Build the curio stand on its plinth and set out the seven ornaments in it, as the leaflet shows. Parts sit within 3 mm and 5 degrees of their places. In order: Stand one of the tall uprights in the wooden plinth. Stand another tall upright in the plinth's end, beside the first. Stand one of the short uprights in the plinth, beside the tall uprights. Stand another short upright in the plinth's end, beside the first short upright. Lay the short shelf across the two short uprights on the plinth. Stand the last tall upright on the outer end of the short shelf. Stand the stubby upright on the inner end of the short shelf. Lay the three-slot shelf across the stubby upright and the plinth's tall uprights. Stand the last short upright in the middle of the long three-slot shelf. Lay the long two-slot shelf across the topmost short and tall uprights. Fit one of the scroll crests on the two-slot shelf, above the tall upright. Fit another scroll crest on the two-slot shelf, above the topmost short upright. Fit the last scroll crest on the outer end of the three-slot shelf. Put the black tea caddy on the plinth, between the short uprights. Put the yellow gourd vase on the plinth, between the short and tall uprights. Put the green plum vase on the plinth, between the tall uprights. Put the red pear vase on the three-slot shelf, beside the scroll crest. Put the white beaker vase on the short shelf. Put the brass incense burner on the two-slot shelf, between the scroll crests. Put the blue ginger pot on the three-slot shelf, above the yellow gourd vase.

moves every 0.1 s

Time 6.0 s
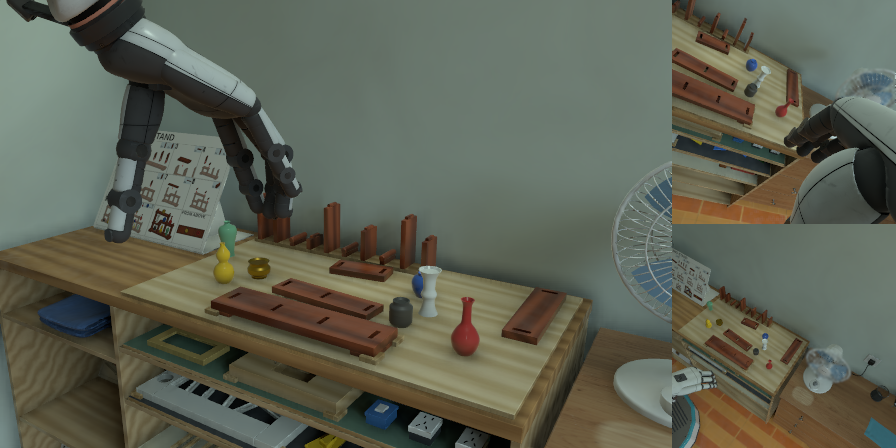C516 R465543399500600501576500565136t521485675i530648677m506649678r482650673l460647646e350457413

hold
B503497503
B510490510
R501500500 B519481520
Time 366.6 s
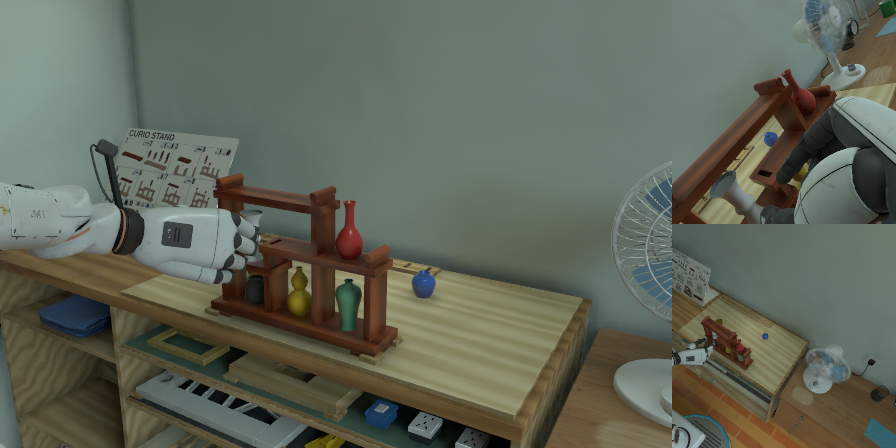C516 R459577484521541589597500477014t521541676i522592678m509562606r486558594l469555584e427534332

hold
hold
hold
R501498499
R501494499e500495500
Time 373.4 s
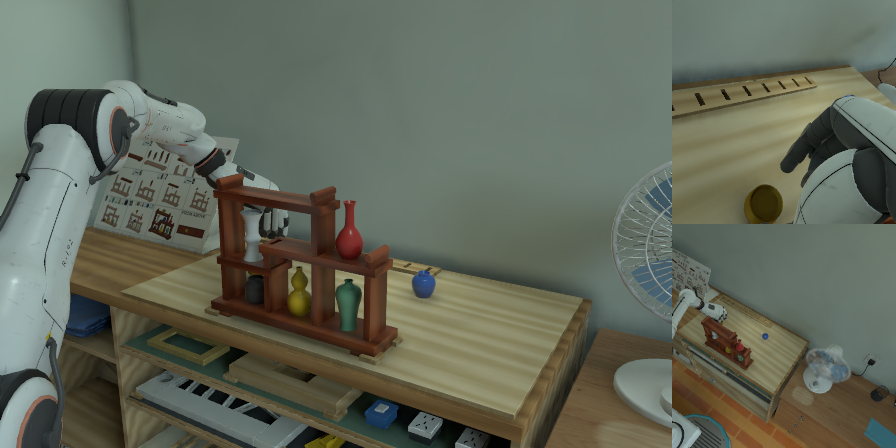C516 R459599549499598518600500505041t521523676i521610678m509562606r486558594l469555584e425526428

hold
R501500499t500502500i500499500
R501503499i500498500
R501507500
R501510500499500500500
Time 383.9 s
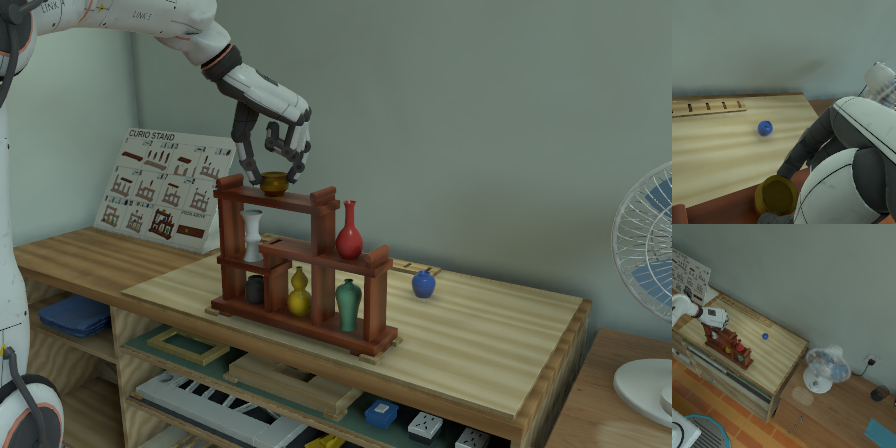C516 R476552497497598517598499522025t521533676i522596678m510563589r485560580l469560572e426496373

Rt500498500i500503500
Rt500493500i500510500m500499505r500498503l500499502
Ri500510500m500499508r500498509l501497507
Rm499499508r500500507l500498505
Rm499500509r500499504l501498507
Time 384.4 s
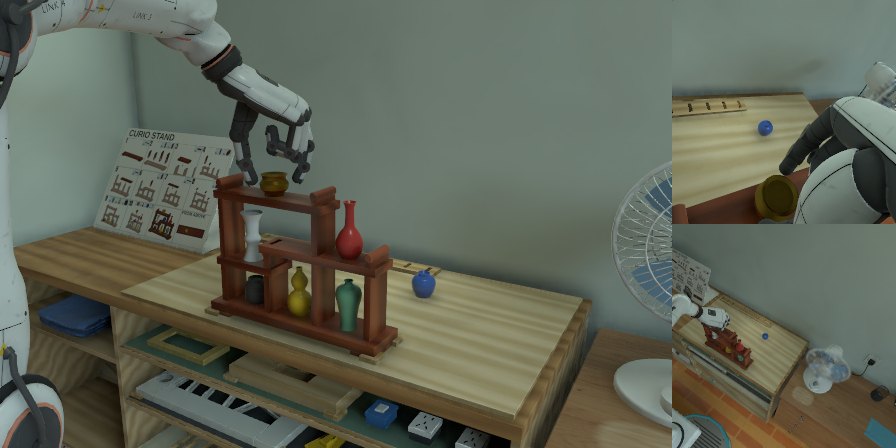C516 R476552497497598517598500522036t521527676i522606678m509562596r486558587l469557578e426496373

Rm499500508r500500503l500500504
Rm500500506l501500502
Rm500500503r500500503l500500502
Rr500500503
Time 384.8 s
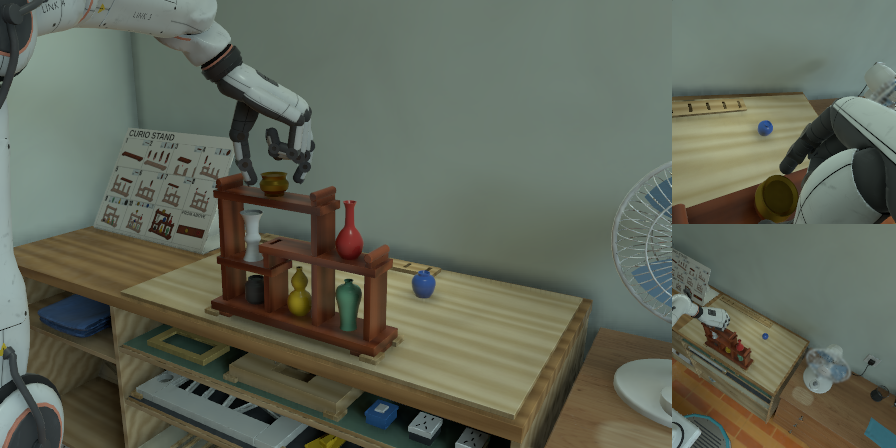C516 R476552497497598517598500522037t521526676i522607678m509562605r486558590l469557582e426496373

Rm500500501r500500503
Rr500500502l501499501
Rr500499502l501499501
R500497499l501499501
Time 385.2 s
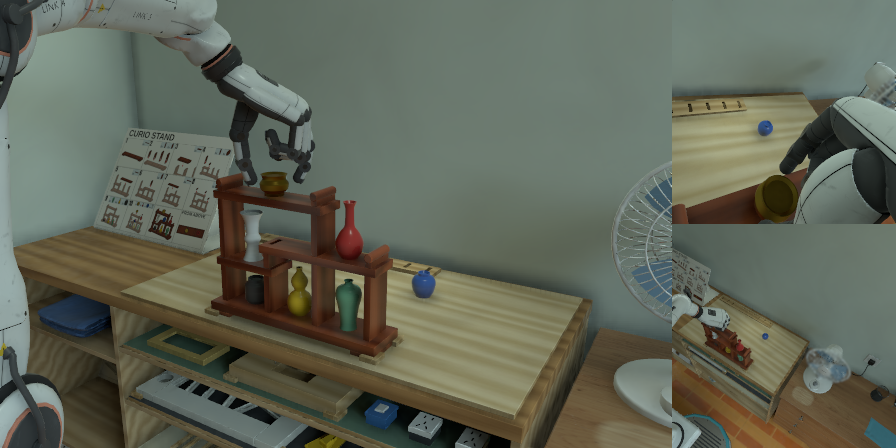C516 R476552497497598517598500522037t521526676i522607678m509562605r486557594l470556584e426496373

R500492499
R500485498
R500478498
R505471499501499500500
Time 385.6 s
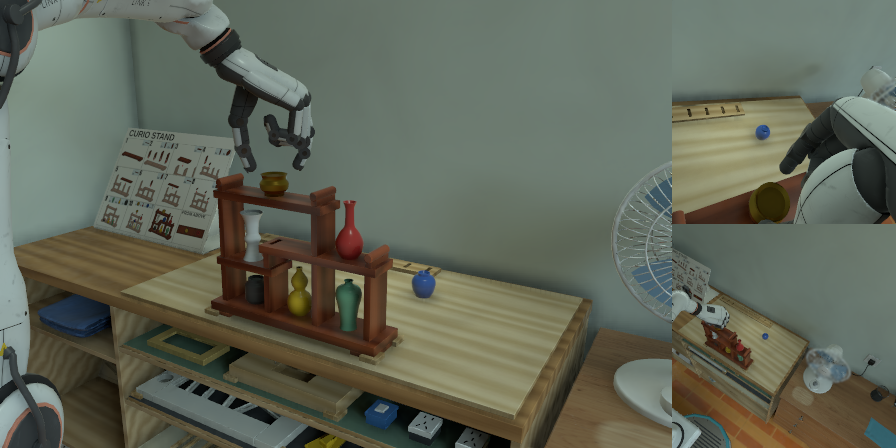C516 R476545497497598518598499522037t521526676i522607678m509562605r486557594l470555584e426496373

R513467501502498500500
R525472502504497502500
R537486503507495503500
R546498504510494503500
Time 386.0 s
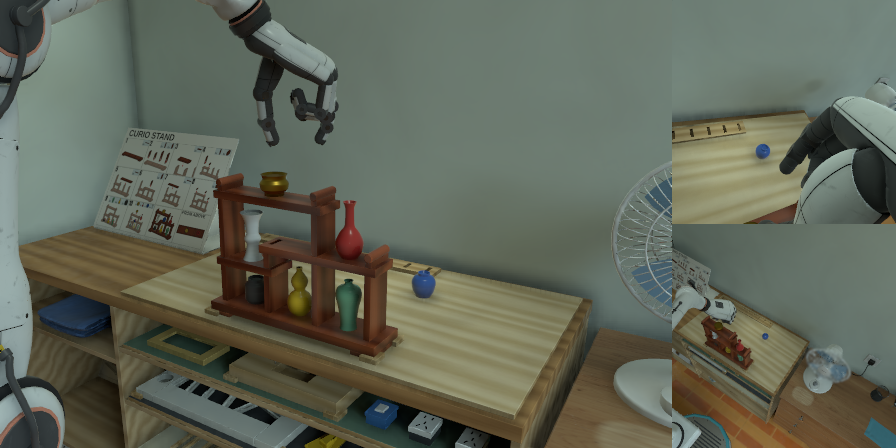C516 R488536499492597524596501528037t521526676i522607678m509562605r486557594l470555584e428496375

R549504504511494503500
R548504504511494503500
R547503505511494503500
R549505505512495503500
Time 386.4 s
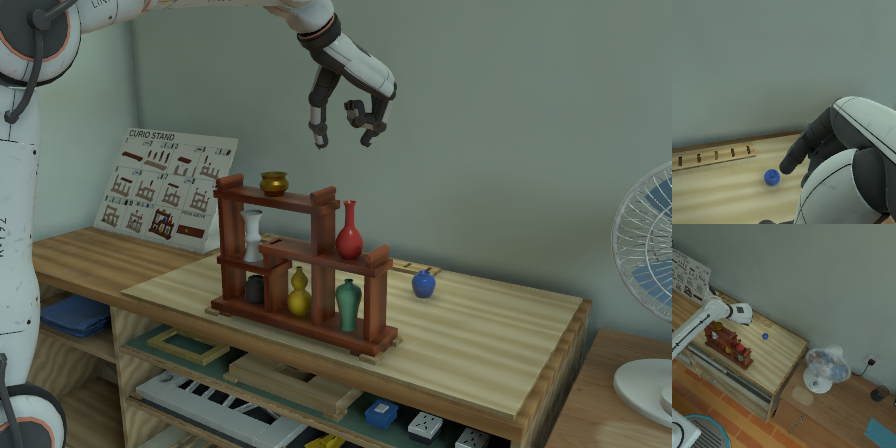C516 R508537503484592536593501538037t521526676i522607678m509562605r486557594l470555584e433497377

R548508505512495503500
R545513505511495503500
R541521505510495503500
R537529505510496504500
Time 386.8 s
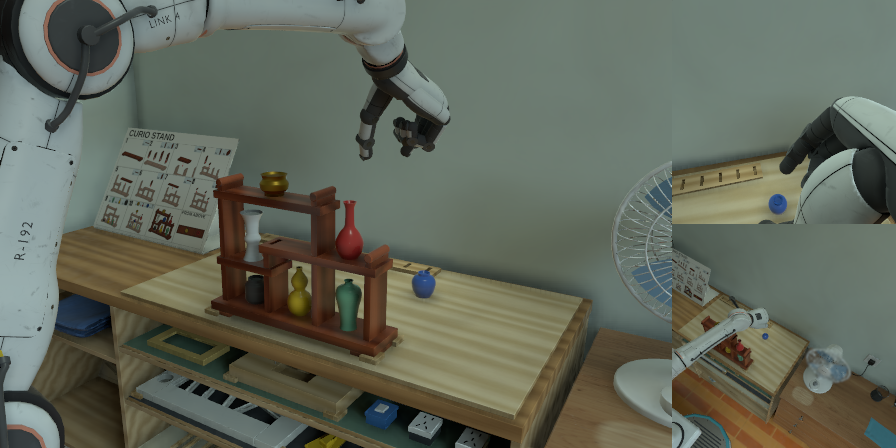C516 R526544506475585547589501546037t521526676i522607678m509562605r486557594l470555584e443500382

R536535504510496505500
R534536503509496504500
R532537503509496504500
R531537504509496504500
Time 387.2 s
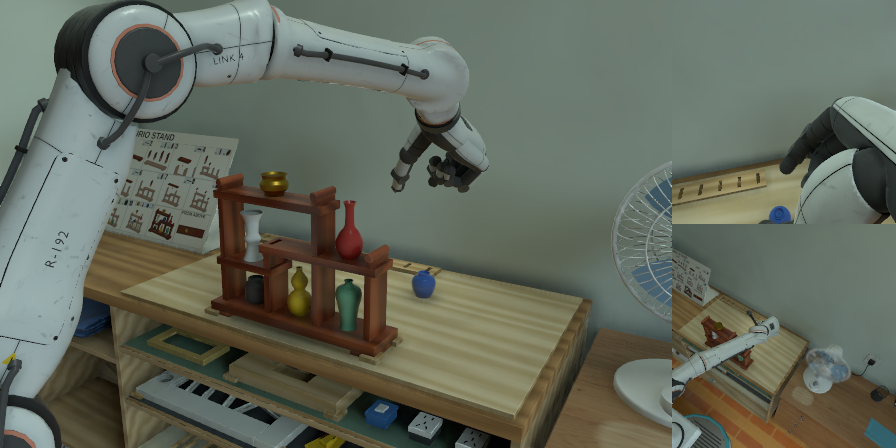C516 R540559509465577554585501553037t521526676i522607678m509562605r486557594l470555584e455505387

R533539504509495504500
R530540503509496505500
R525542502508497504500
R518544502506499503500
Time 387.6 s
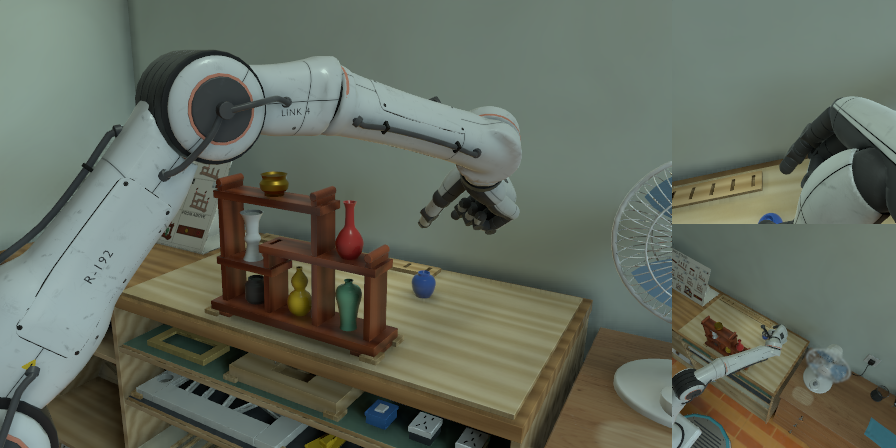C516 R551576511457569559581500559037t521526676i522607678m509562605r486557594l470555584e469515393

R510546503505500503500
R504546503
R503545502503501502500
R502539501
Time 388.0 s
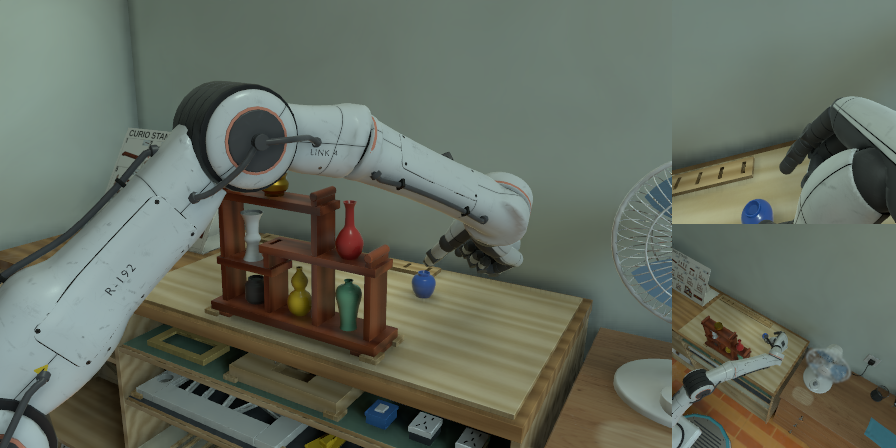C516 R554595512454564561580500560037t521526676i522607678m509562605r486557594l470555584e477522396

R501533501502501501500
R500524501502501501500
R500516500
R500508499
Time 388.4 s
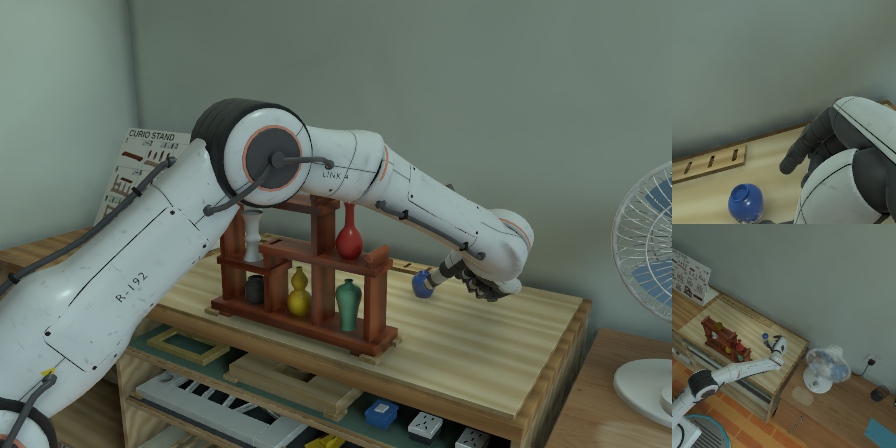C516 R554605513454563563581500559037t521526676i522607678m509562605r486557594l470555584e480527398

R499502499
hold
hold
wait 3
R498499500
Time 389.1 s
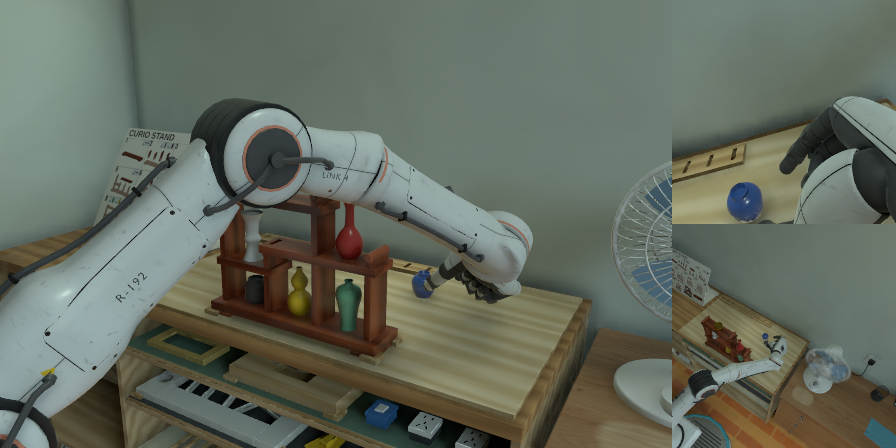C516 R554606513454563563581500559037t521526676i522607678m509562605r486557594l470555584e480527398

hold
hold
hold
R499499500
R497500502
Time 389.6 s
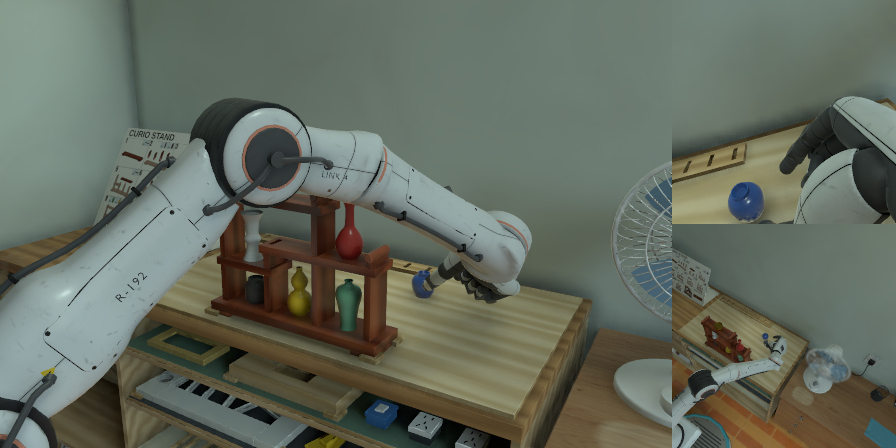C516 R554606513454563563581500559037t521526676i522607678m509562605r486557594l470555584e480527399

R496502504
R495504506
R494505507
R492505508500501500500
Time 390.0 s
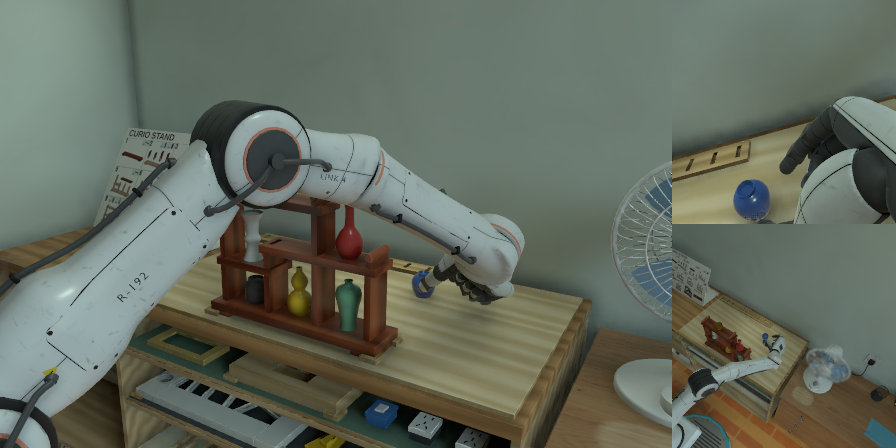C516 R552608516454563563581500559037t521526676i522607678m509562605r486557594l470555584e480527400

R492505509
R492503509
R493502508
R492502508
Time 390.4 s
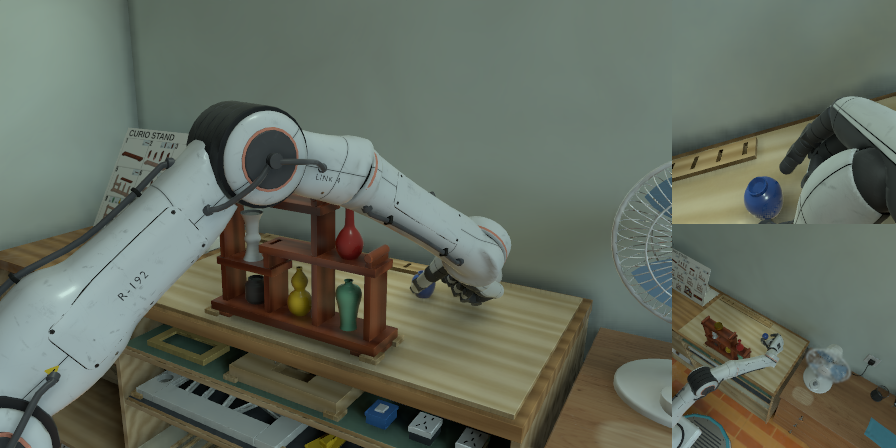C516 R549610520455563563581500558037t521526676i522607678m509562605r486557594l470555584e479528402

R493502508
R495501508
R497499505
R497499503
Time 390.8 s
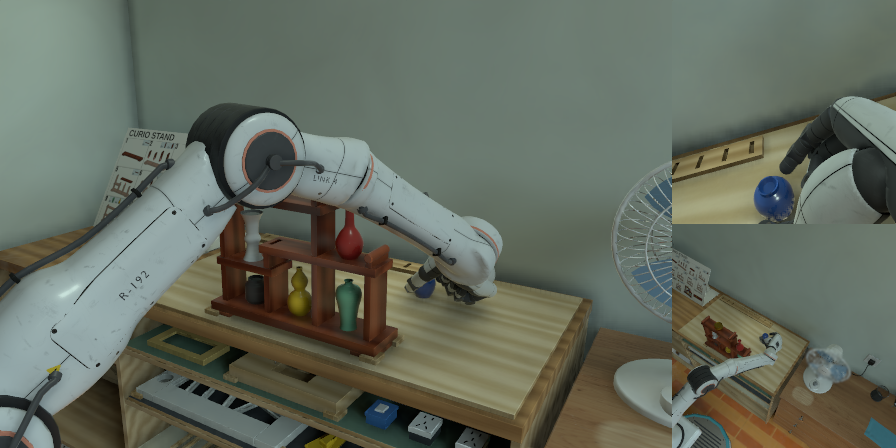C516 R547611523455563563581500558037t521526676i522607678m509562605r486557594l470555584e478528404

hold
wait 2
Rt500503500i499498500
Rt500505500i499496500
Rt500505500i500496500
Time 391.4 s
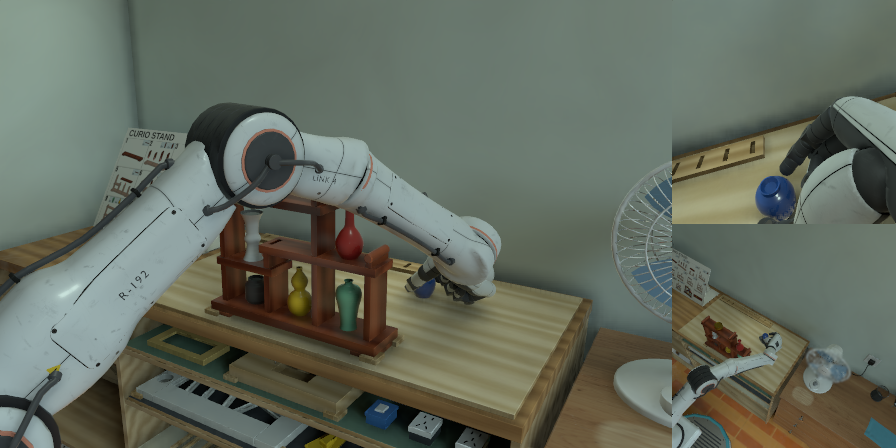C516 R547611523455563563581500558032t521530676i521605678m509562605r486557594l470555584e478528404

Rt500504500i500495500
Rt500504500i500495500
Rt500504500i500495500
Rt500504500i500495500
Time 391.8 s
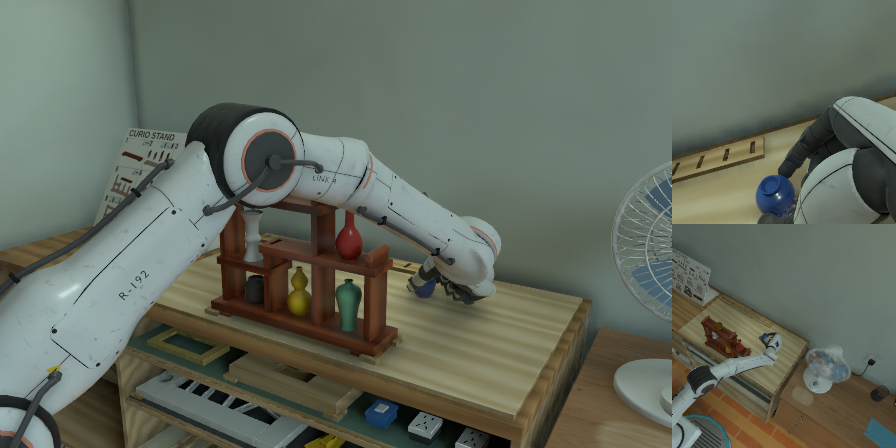C516 R547611523455563563581500558025t521534677i522600678m509561605r486557594l470555584e478528404

Rt501504500i500495500
Rt501502500i500497500
Rt501507498i501492498m500500497r500500497l500501498
Rt501513497i502487497m500499495r500500496l501501496
Rt501514497i502486497r500500496
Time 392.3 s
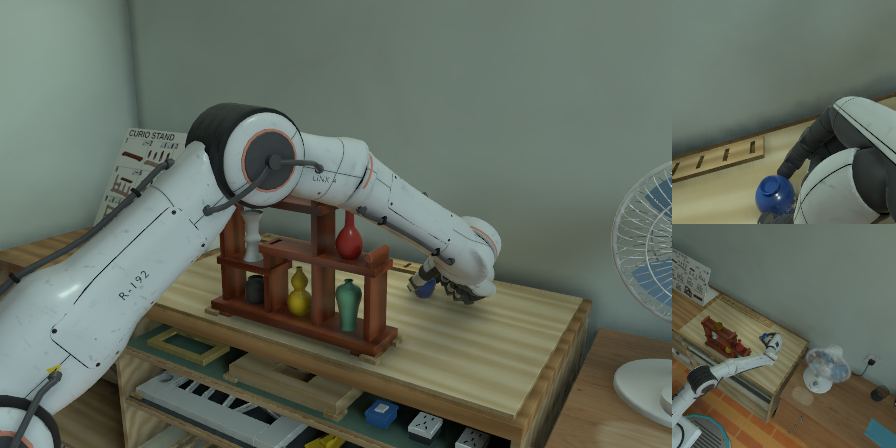C516 R547611523455563563581500558023t521535676i522598678m509561602r486557591l470556582e478528404

Rt501515497i501486497m500500495r500500496l501501496
R499498499t501515497m500500495r500500496l501501497
R499493499r500501496l500501497
R499487499m500500496r500501496l500501497
